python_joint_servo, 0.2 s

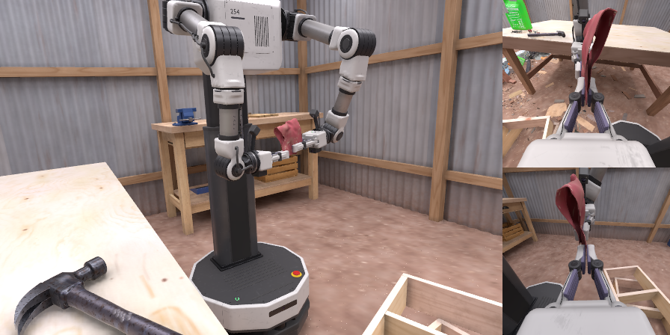R joints 70 1 77 -101 89 171, 372 -44 858, -17 98 -1, 98 17 4, 2. L joints 74 -3 100 106 -88 -26, 351 17 871, 17 -98 -14, -98 -17 0, 2. Torso joints 817. Camera 1146 -615 1035, -84 49 -22, 51 86 -6
right.servo_j([1.228, 0.026, 1.343, -1.768, 1.554, 2.988])
right.gripper.move(0.002)
left.servo_j([1.294, -0.060, 1.752, 1.848, -1.531, -0.451])
left.gripper.move(0.002)
torso.move(0.817)

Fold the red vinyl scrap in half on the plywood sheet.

right.gripper.move(0.000)
left.gripper.move(0.001)
